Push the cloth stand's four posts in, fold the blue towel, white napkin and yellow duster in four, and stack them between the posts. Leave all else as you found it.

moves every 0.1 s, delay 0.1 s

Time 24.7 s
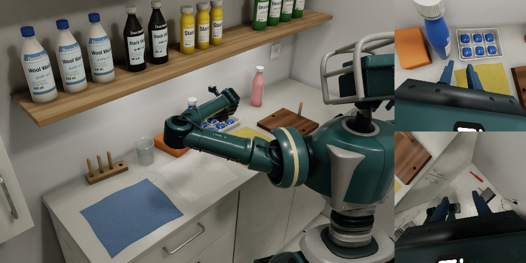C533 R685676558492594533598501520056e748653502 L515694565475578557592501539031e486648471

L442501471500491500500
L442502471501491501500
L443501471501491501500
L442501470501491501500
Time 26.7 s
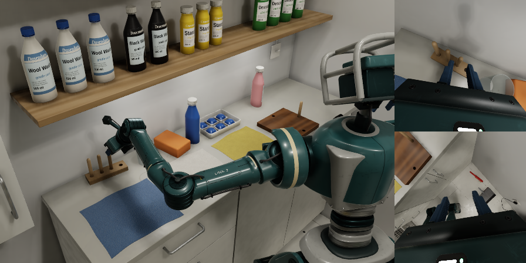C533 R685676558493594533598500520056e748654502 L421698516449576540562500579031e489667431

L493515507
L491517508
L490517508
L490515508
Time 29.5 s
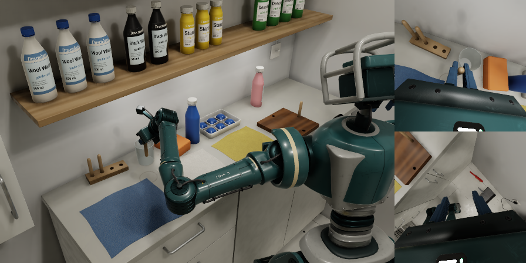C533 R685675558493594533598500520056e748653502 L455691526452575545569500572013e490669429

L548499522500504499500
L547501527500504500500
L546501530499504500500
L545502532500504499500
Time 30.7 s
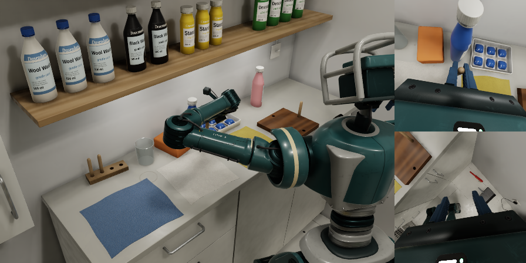C533 R685676558493594533598500520056e748653502 L512693564460576552580500560013e487646473

L544502532500504500500
L544502533500504500500
L544502532500504500500e527491543
L544502531500504500500e530494541
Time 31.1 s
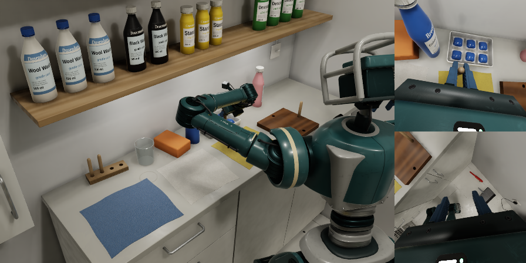C533 R685676558493594533598500520056e748653502 L532694578463576554583500556013e496642494

L544502532501504500500e532496538
L544502532501504500500
L544501532500504500500
L544502532500504499500
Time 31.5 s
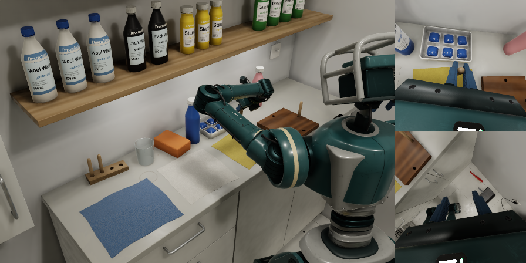C533 R685676558493594533598500520056e748653502 L554695594467576556586501551013e515640515

L545502533500505500500
L544502533501504500500
L543502532501504500500
L543503532500504500500
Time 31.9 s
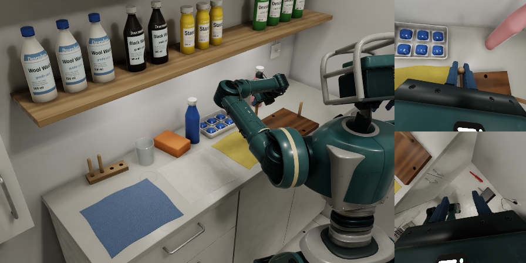C533 R685676558493594533598500520056e748653502 L573697608470576558589500545013e533642527

L543502532501504500500
L542503531501504500500
L534506525501503500500
L524508518501503500500
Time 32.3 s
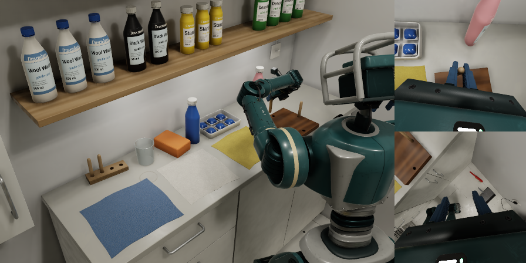C533 R685676558493594533598500520056e748653502 L590698619473576559591500541013e550646532

L511505510
L502502504
L499500501500500500500
hold
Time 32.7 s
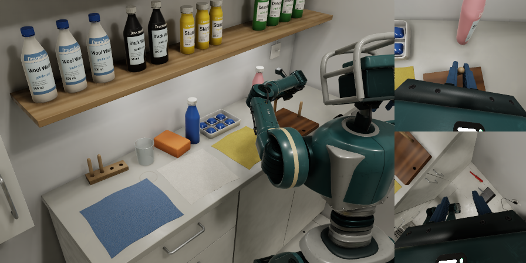C533 R685676558493594533598500520056e748653502 L594700623474575560592500539013e559650534

hold
L500504498
L500508496
L500510496
L500509497
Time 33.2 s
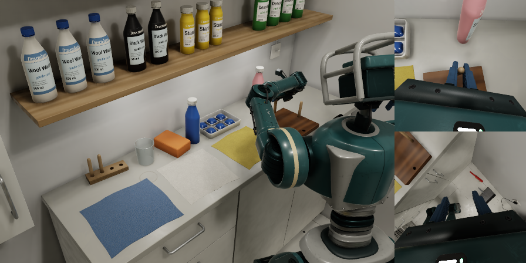C533 R685676558493594533598500520056e748654502 L594702622474575560592500540013e558650534

L500507499
L498505502
L498505503
L499506503
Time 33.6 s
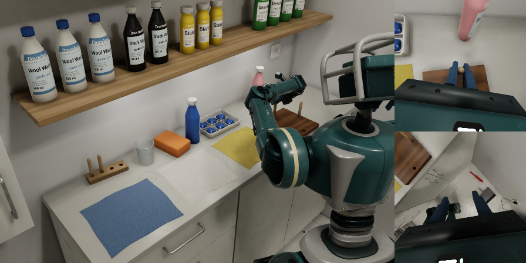C533 R685676558493594533598500520056e748654502 L594705622474576560592500540013e558652534

L500508501
L500509499
L500508499
L500507499
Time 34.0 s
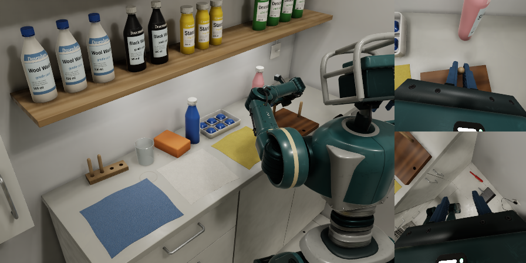C533 R685676558493594533598500520056e748654502 L594708622474575560592500539013e558653534

hold
hold
hold
L500501500499500500518
hold
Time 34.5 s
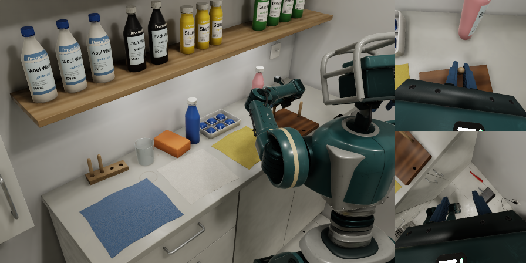C533 R685676558493594533598500520056e748654502 L594709622474575561592500539013e558654534

L500500500
hold
L500498500
L500492500
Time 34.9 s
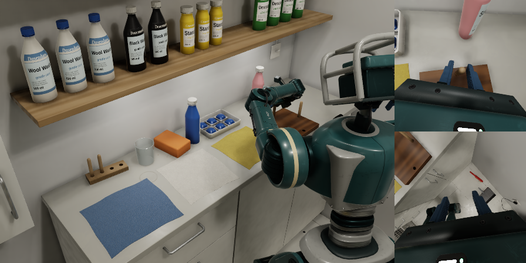C533 R685676558493594533598500520056e748654502 L594710622474576560592500539031e558654534

L500483499
L499472497
L494466494
L477474484500498500500
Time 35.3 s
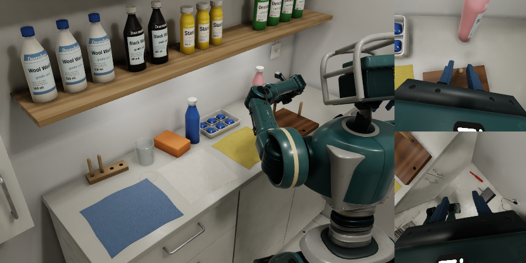C533 R685676558493594533598500520056e748654502 L594703622474576560592500539031e557650534

L460487473500496500500
L450494468500495500500
L446497465500494500500
L446498465499494500500
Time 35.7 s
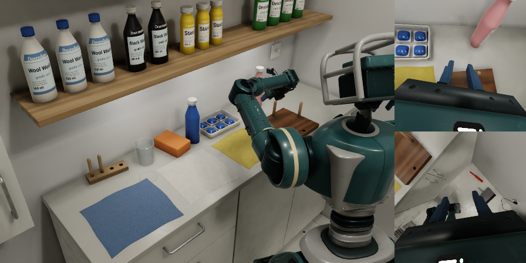C533 R685676558493594533598501520056e748654502 L576694610471575559590500544031e533641527

L446498465499494500500
L446499465499494500500
L445500464500494500500
L445501464500495500500
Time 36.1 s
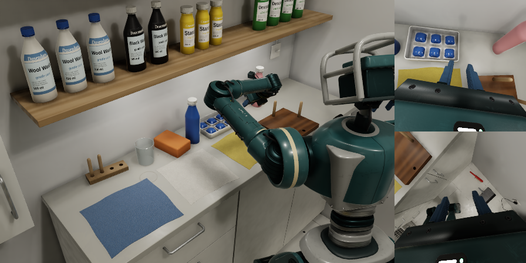C533 R685676558492594533598501520056e748654502 L556693597467575557586500551031e517639517

L446501465499495500500
L445502465499494500500
L446502465500494500500
L446502465500494500500e471506450
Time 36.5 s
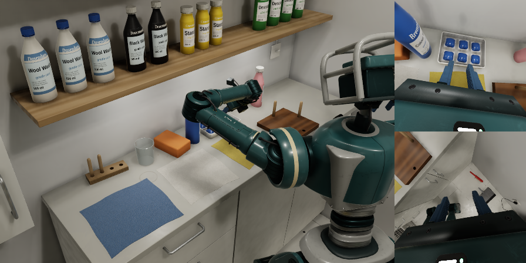C533 R685676558492594533598501520056e748654502 L529694580462575554581499558031e496642493

L447502465499494500500
L447502465499495500500
L447502465500495500500
L446501465500494501500
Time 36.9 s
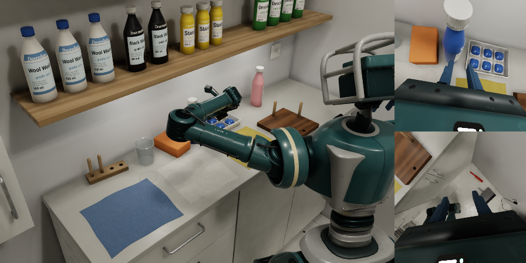C533 R685676558492594533598501520056e748653502 L508694566459576550577500564031e488645477

L447501466500494501500
L447501465500495500500
L446502465500495500500
L446502465500494500500
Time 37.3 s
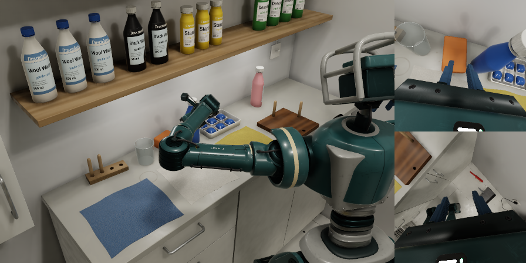C533 R685676558492594533598501520056e748653502 L485695551455576547572500570031e484655453

L446502465500494500500
L447501466500495500500e508517469
L445501467500494501500e508517475
L444502469500494501500e507513480
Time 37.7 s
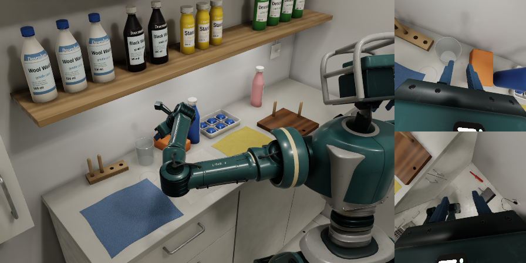C533 R685676558493594533598501520056e748654502 L461695536451576543566499575031e487663437

L444503470500495500500e506509485
L443503471500495500500e503505493
L443502473500494500500e501502498
L446503475500495501500e499499502
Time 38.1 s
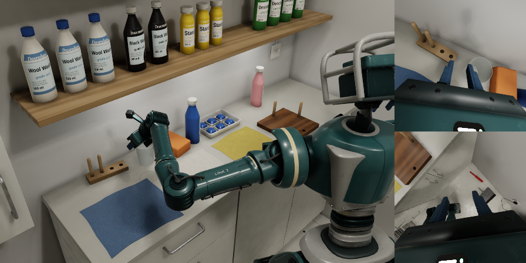C533 R685676558493594533598500520056e748653502 L433696521448576539559499581031e489667430

L451503478500495501500e498498505
L464502483
L478500490500498500500
L490499497
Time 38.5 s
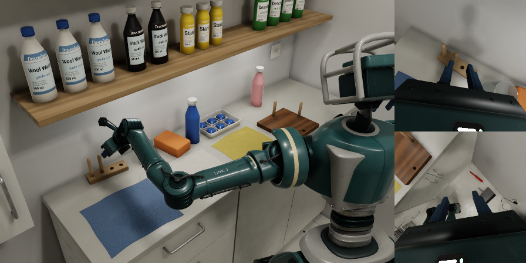C533 R685676558493594533598500520056e748653502 L415697512445576536554500584031e489667432

L497500500
hold
hold
L498505502
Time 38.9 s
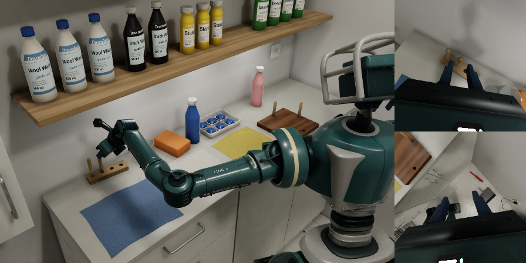C533 R685676558493594533598500520056e748653502 L413697512445576535554500584031e488666432

L495511504
L492515506
L490517507
L489516508
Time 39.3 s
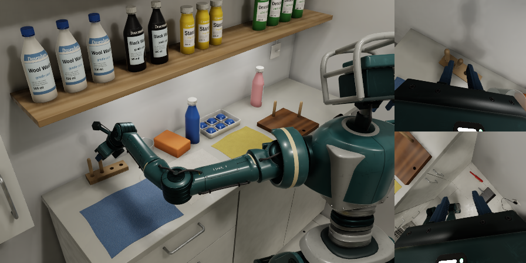C533 R685676558493594533598500520056e748653502 L410703514445576535554500584031e487664435

L488515507
L490513506
L493511505
L496506503
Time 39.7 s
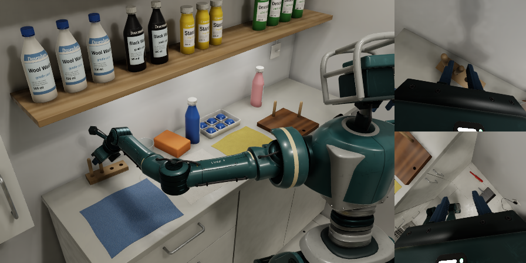C533 R685676558493594533598500520056e748653502 L406709517445576535554500584031e486662440

hold
hold
L500499500500500500469
hold
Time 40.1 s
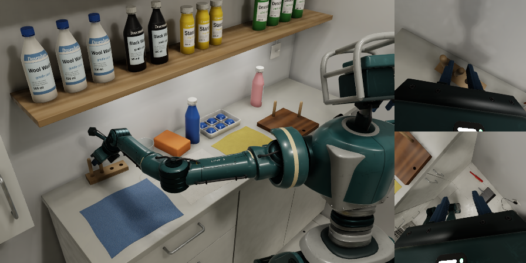C533 R685676558493594533598500520056e748653502 L405710517445576535554500584031e486661441

L500500500
hold
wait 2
L501499500
L501492500
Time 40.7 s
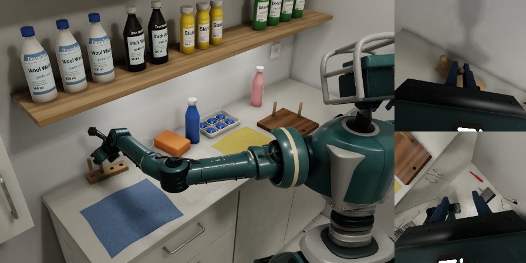C533 R685676558493594533598500520056e748653502 L405710517445576535554500584013e486661441

L501483501
L506476501
L515474503500501500500
L532482506500504500500
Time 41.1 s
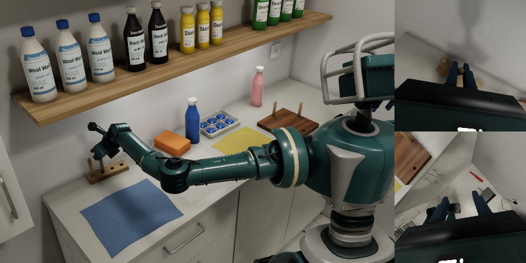C533 R685676558493594533598500520056e748653502 L407702517445576536554500584013e486662439

L547493510500506500500e506513481
L554498511500506500500e507516481
L556498511500506500500
L556498512500507500500
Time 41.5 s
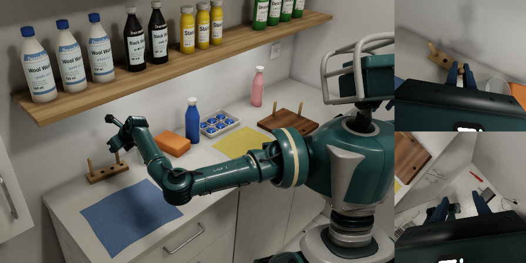C533 R685676558493594533598500520056e748653502 L424698521447575539560500580013e488666433

L556499513500507500500
L555500513499507499500e502503496
L554499515499506499500e500503500
L554499517500506499500
